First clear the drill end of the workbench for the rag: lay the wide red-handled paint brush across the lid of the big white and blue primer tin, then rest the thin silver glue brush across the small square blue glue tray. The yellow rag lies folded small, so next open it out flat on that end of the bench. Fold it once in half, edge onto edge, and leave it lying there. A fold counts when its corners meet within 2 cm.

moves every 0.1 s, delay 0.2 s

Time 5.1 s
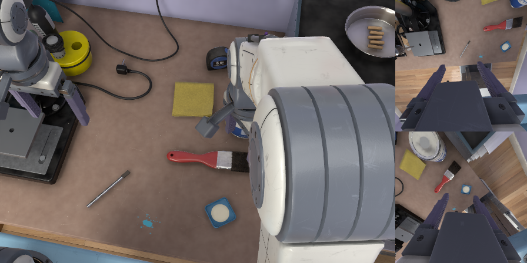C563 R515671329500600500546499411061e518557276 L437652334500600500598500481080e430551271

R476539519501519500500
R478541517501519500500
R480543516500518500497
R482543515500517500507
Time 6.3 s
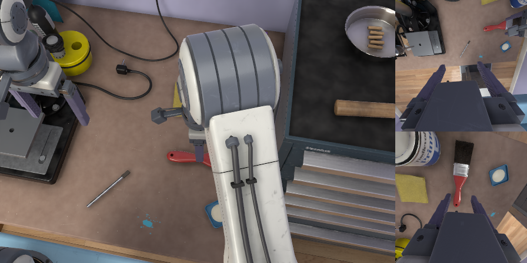C563 R497711344501600500492500400050e505584308 L437652334500600500598500481080e430551271

hold
hold
R500505500
R500510500500500500503
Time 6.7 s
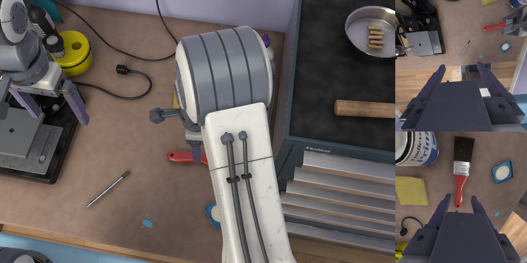C563 R497712345501600500490500400050e505585309 L437652334500600500598500481080e430551271

R500516501
R500520501500500500496
R500524502
R500525502501501500497
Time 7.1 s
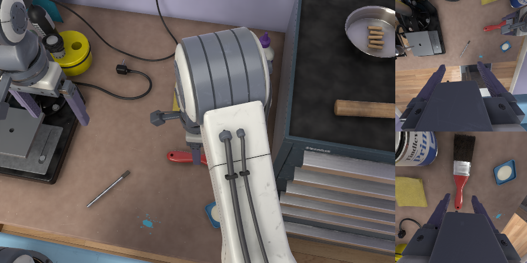C563 R497717345501600500490500400049e504588311 L437652334500600500598500481080e430551271

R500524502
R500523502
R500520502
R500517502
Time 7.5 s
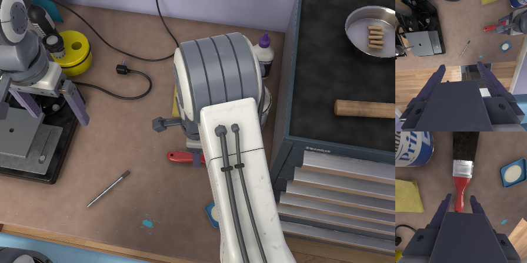C563 R497725346501600500490500401046e504595315 L437652334500600500598500481080e430551271

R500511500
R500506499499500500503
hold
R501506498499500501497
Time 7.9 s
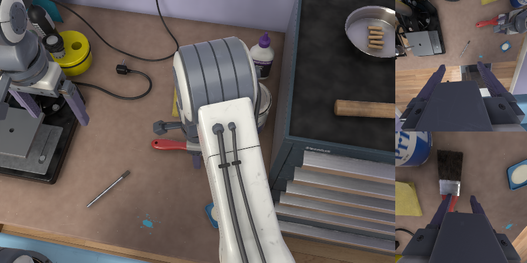C563 R497728347501600501490502401048e503598316 L437652334500600500598500481080e430551271

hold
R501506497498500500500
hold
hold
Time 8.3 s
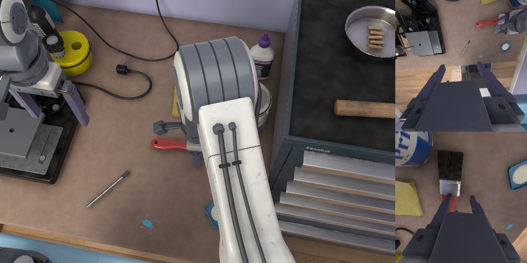C563 R497728347500600502490502401045e503598316 L437652334500600500598500481080e430551271

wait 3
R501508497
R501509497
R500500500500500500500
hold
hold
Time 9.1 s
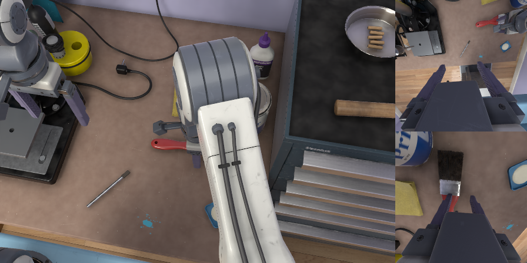C563 R497728347501600502490502401045e503598316 L437652334500600500598500481080e430551271

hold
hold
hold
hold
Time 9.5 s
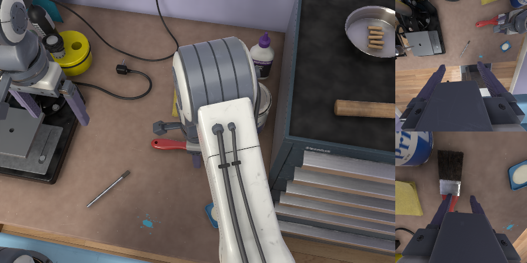C563 R497728347501600502490502401045e503597316 L437652334500600500598500481080e430551271

R499496501
R498491502
R496489504
R494490505500500500505
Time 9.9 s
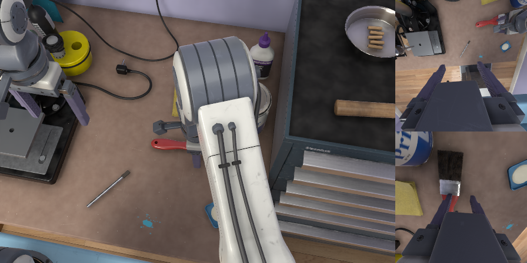C563 R496727347501600502490502401045e503597316 L437652334500600500598500481080e430551271

R491494508
R488496511499500500500
R485498512
R484499513498499501500
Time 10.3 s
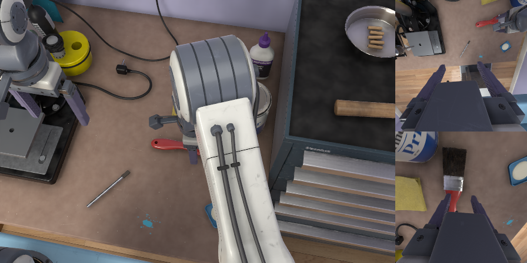C563 R494724349501600502490502401050e502596315 L437652334500600500598500481080e430551271

R485501512
R487503510
R490506507
R492508506
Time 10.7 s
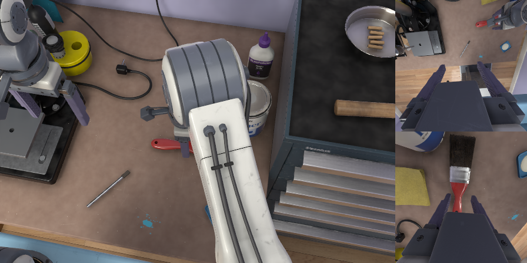C563 R489724354500600500490500400050e499599316 L437652334500600500598500481080e430551271

hold
hold
hold
hold
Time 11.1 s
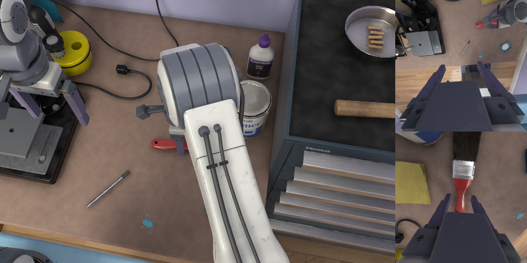C563 R487726355500600500490500400050e498601317 L437652334500600500598500481080e430551271

R500502500
R500503500
R500504500
R500505500
R500505500
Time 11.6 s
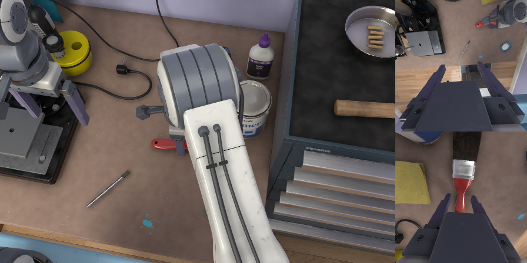C563 R487727355500600500490500400050e498602317 L437652334500600500598500481080e430551271

R500505501
R500505501
R500505501
R499505501
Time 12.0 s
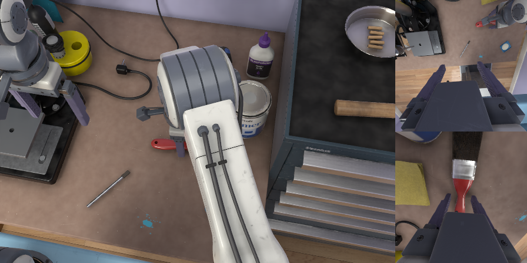C563 R487729356500600500490500400050e498604318 L437652334500600500598500481080e430551271

R499505500
R499505500
R499505500
R499505500
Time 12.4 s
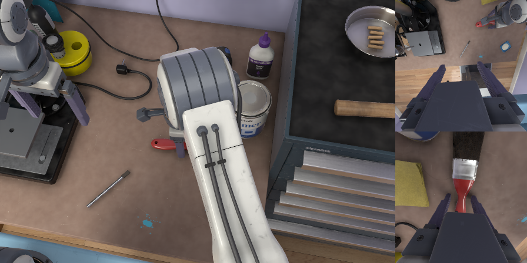C563 R486731356500600500490500400050e498605318 L437652334500600500598500481080e430551271

R499505500
R499505500
R500500500
hold
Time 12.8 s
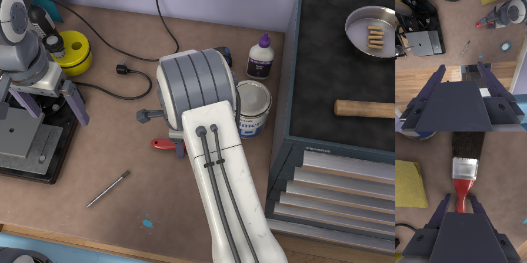C563 R486732356500600500490500400050e498606318 L437652334500600500598500481080e430551271

hold
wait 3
R500499500500500500492
R500498500
R500497500500500500492
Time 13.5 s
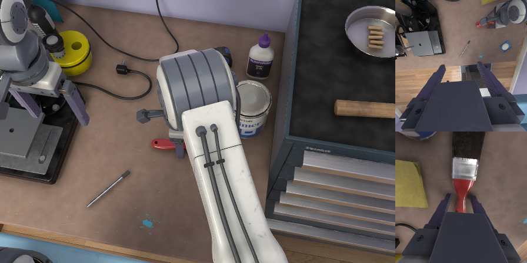C563 R486732356500600500490500400042e498606318 L437652334500600500598500481080e430551271

R500498500
R500499500500500500492
hold
R500500500500500500492
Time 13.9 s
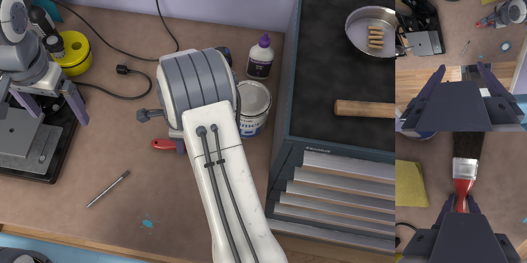C563 R486731356500600500490500400026e498606318 L437652334500600500598500481080e430551271

hold
R500500500500500500492
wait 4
R500492500
R500484500
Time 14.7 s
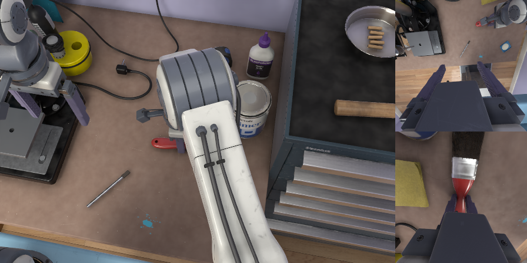C563 R486731356500600500490500400022e498606318 L437652334500600500598500481080e430551271

R501476500
R501472499500499499500
R501469499
R501468499500498500500
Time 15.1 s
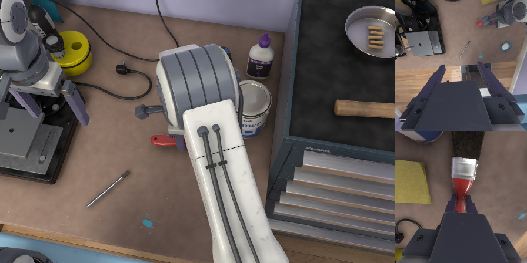C563 R486725356500600500491500400022e498600316 L437652334500600500598500481080e430551271

R501465500500497500500
R503463500499496500500
R505458501499493500500
R508456501500490500500
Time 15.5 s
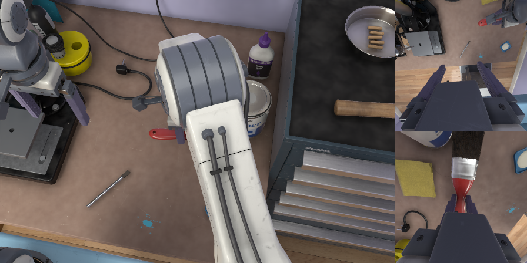C563 R487713356500600500494500400022e500592312 L437652334500600500598500481080e430551271

R511459501500486500500
R513465502500485499500
R514473506500483499500
R515480505500483499500
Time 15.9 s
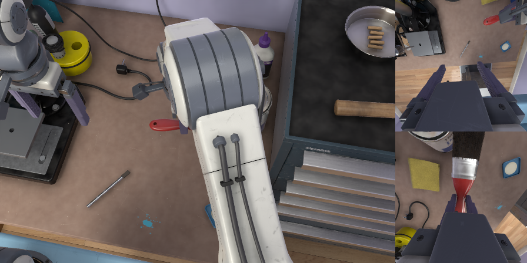C563 R490699356500600500507500400022e503583307 L437652334500600500598500481080e430551271

R515486504500483500500
R516488504500483500500
R517490504500483500500
R517490504500483500500
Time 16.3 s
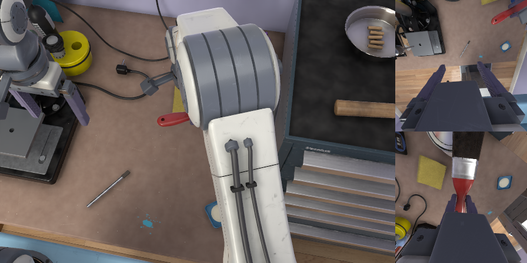C563 R495693357500600500527500404022e506580305 L437652334500600500598500481080e430551271

R518491505500483500500
R519493505500483500500
R519495505500482499500
R519496504500482499500
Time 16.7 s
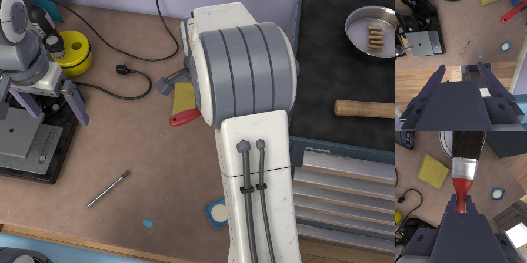C563 R501690359500600500546500411022e510578305 L437652334500600500598500481080e430551271

R518496504500482499500
R518497504500483500500
R518498504500483500500
R517499504500483500500
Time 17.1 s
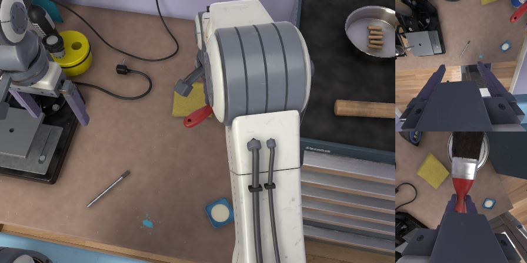C563 R508689361501600500564500423022e513578305 L437652334500600500598500481080e430551271

R517500503500483500500
R516501503500483500500
R515501503500484500500
R514502503500484500500
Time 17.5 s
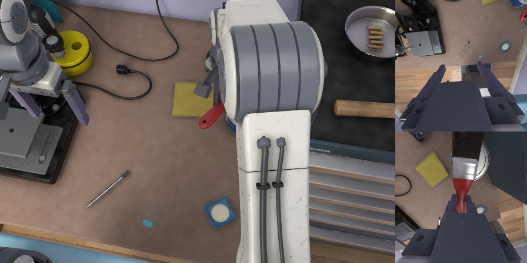C563 R513689362500600500578500437022e516579305 L437652334500600500598500481080e430551271

R513502503500485500500
R514503503500485500500
R513504503500486500500
R513504504500487499500
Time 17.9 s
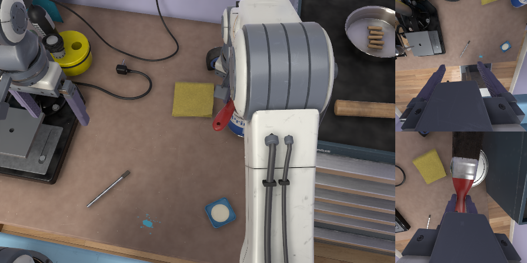C563 R518690363500600500588500453022e519580306 L437652334500600500598500481080e430551271

R512504503501488499500
R511504503501488500500
R510505502500488500500
R510505502500489500500
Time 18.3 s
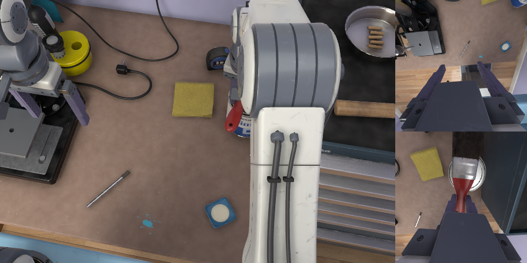C563 R522692364500600501594500467022e521581307 L437652334500600500598500481080e430551271

R509505502500491500500
R508504502500492500500
R505503501
R503502501500497500500
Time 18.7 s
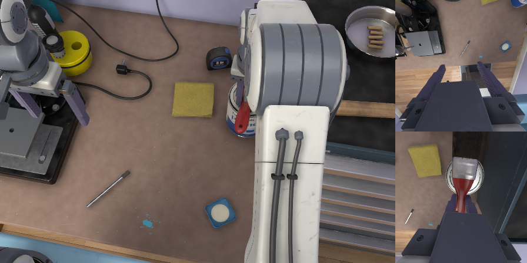C563 R526693365500600500598500478022e523582309 L437652334500600500598500481080e430551271

R501500500
hold
hold
R500501500
R500503500
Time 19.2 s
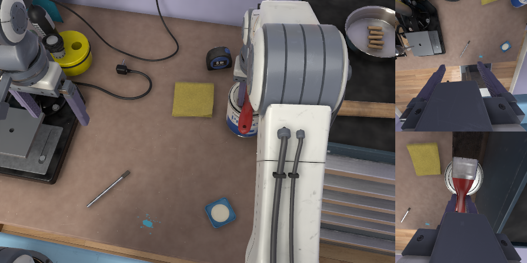C563 R526694365500600500598500481022e523583309 L437652334500600500598500481080e430551271

R501504500
R501505501
R501505501
R501505501
R501505500
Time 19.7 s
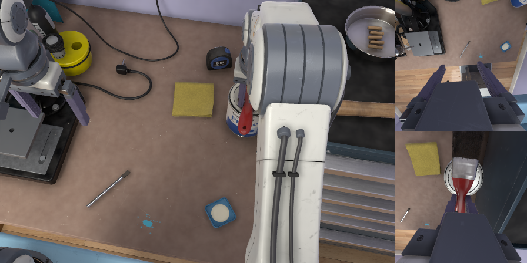C563 R526695365500600500598500481022e523584310 L437652334500600500598500481080e430551271

R500505500
R500506500
R500506500
R500506500
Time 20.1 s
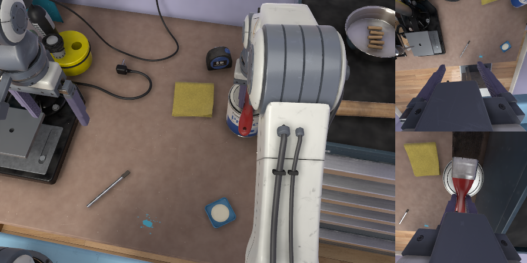C563 R527697365500600500598500481022e523585310 L437652334500600500598500481080e430551271

R500505500
R500505500
R500505500
R500505500
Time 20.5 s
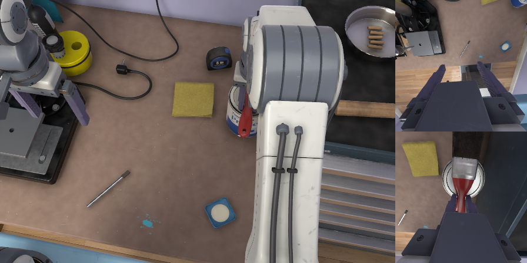C563 R527699365500600500598500481022e523586311 L437652334500600500598500481080e430551271

R500505500
R500505500
R500506499
R500499500
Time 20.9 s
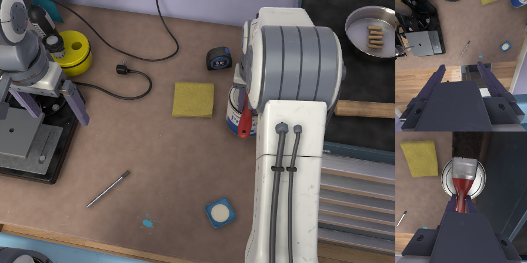C563 R527701365500600501598500480022e523587312 L437652334500600500598500481080e430551271

hold
R500498500
hold
hold
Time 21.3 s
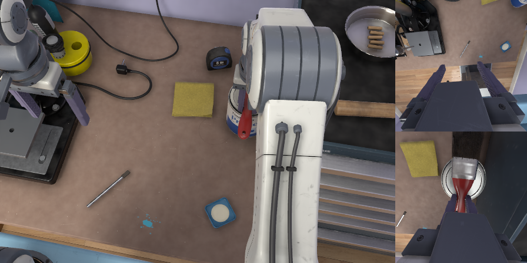C563 R527701365500600501598500481022e523587312 L437652334500600500598500481080e430551271

hold
R500500499500500500514
R500500499500500500504
R500500499500500500509
hold
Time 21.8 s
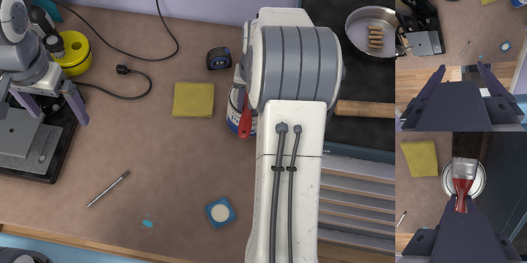C563 R527701365500600500598500481036e523587312 L437652334500600500598500481080e430551271

hold
hold
hold
hold
R500499500
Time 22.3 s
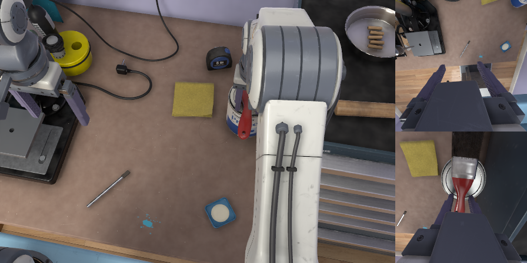C563 R527701365500600500598500481045e523587312 L437652334500600500598500481080e430551271

R500497500
R500493501
R500488501
R500482501
R499476499
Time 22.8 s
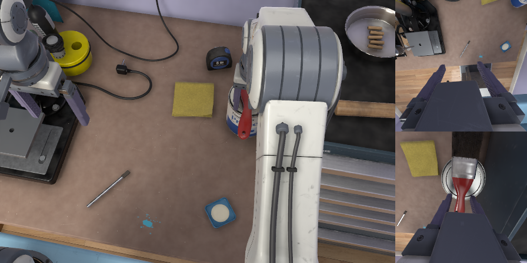C563 R527699365500600500598500481045e523586311 L437652334500600500598500481080e430551271

R499473496
R498472493
R498472492
R499476492
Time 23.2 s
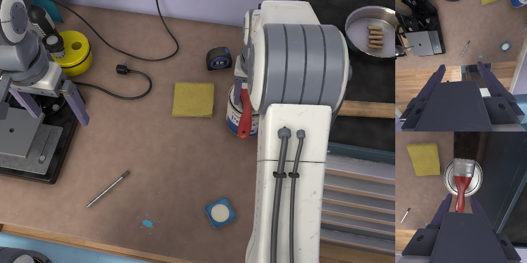C563 R526692364500600501598500481045e523580307 L437652334500600500598500481080e430551271

R499482492
R500490495
hold
hold
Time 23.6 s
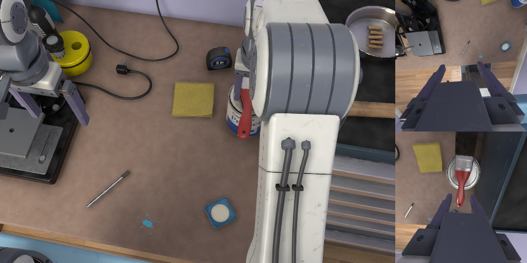C563 R526684362500600501598500481045e523576303 L437652334500600500598500481080e430551271

hold
R500494495 L500507499500503500496
R501489489 L501514497500505500491
R503483484 L502521496500508500500
R504481481 L502525496500509500495
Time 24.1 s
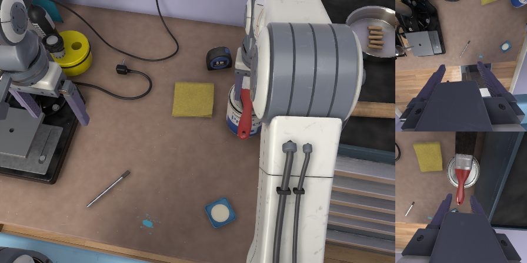C563 R526683361500600500598500481045e523574301 L437653334500600500598500479071e430551272

R506479479 L502529495500511500500
R507478477 L502531495500511500494
R508479475 L503533495501512500500
R509480473 L503535494500512500494
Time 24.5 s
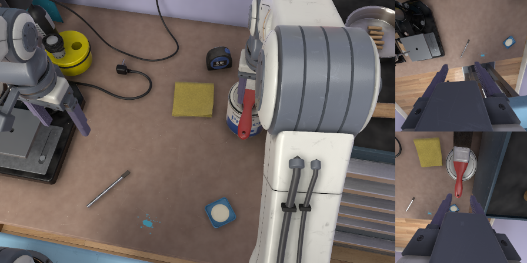C563 R528676354500600501598500480045e523568294 L437662332500600500595500469060e431552277

R511483471 L503538494500512500500
R513484470 L503540494500512500495
R515486470 L502541495501512500500
R518486469 L502541495501512500496
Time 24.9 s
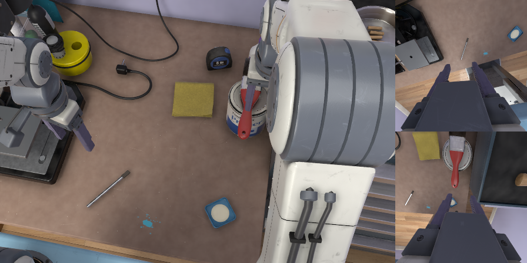C563 R531669345500600501598500481045e524562285 L438674331500600500590500456049e432554286

R519486468 L502541496500511500500
R521487468 L502541497500510500497
R522488468 L501541497500509500500
R524490469 L501541497500509500497
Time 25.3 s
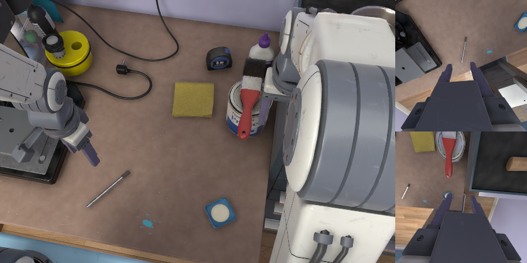C563 R537665334500600501598500481045e526557275 L439689329500600500583500444042e435560299

R525491469 L502539497500508500500
R526493470 L503538497501508500500
R526494471 L502536497501507500500
R526495473 L501535498501506500497
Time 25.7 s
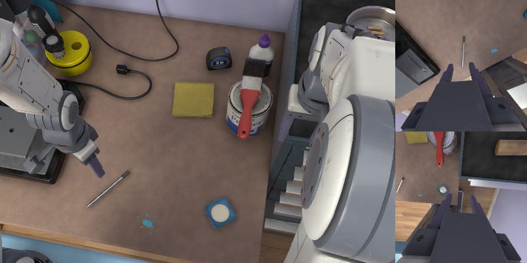C563 R545661324500600501598500481045e527554266 L440702328500600500577500436039e437569312

R524496475 L500532499500505500500
R523497477 L500530499500504500500
R521498479 L500526499500504500500
R518499482 L501522499
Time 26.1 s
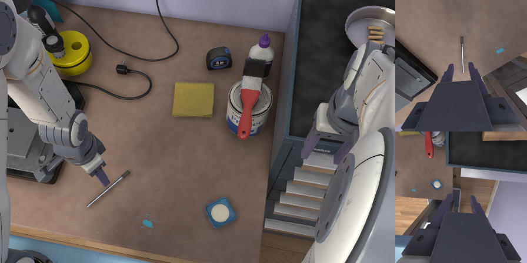C563 R554660315500600501598501481045e528553260 L440714328500600500572500430036e439579322

R512500488 L501515499
L501508499500501500503
hold
L500500500500500500496
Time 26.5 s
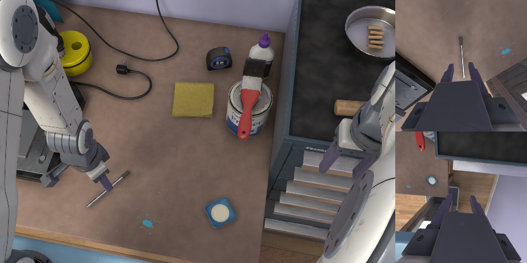C563 R559659309500600501598500481045e529552258 L440721327500600500570500428036e440584327

hold
hold
hold
hold
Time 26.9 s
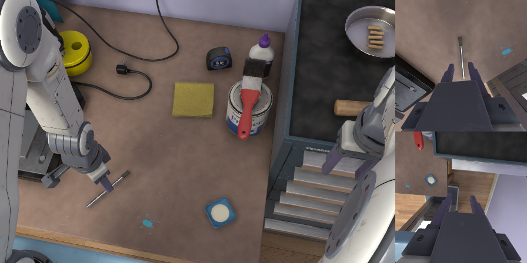C563 R559659309500600500598500481045e529552258 L440722327500600500569500428035e440585327

L500501500
L501503500500501500503
L501505499
L501506499500501500495
L501506499500500500494
L501506499
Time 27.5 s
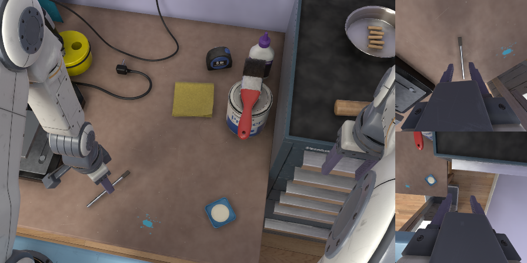C563 R559659309500600500598500481045e529552258 L440723327500600500569500427033e441586328

L502507499
L501507499
L501507499
L501507499501500500503
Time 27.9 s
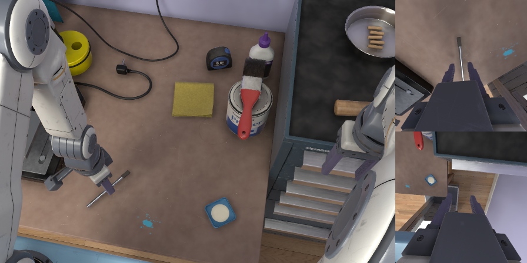C563 R559659309500600500598500481045e529552258 L441725327500600500569500428032e441588329

L501507499
L501507500500500500496
L500507500
L500508500
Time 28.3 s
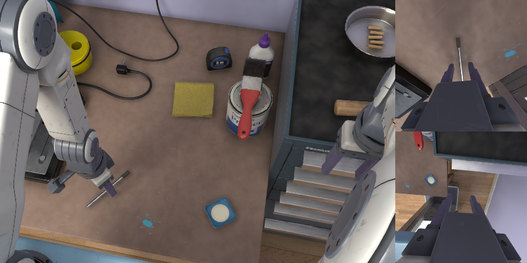C563 R559659309500600500598500481045e529552258 L441728326500600501569500428030e442591331

L499508500
L499507500
L500506500
L500505500
